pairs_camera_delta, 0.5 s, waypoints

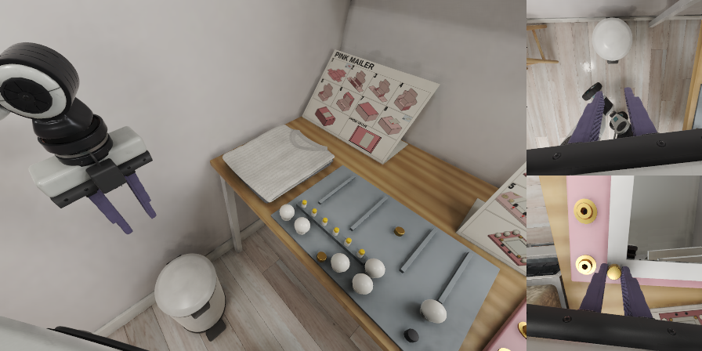R 755 426 341, 0 69 73, -44 -65 62, 23. L -236 80 423, 0 69 73, 69 -52 50, 36. Base. Camera 586, 0 -69 -73

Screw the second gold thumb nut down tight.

R: position x=-1 y=-1 z=+1 rotation rx=-0.1 ry=+15.9 rz=+16.6 grip=-4 | L: position x=+0 y=+0 z=+0 | base forward=+0 left=+0 turn_left=+0.0
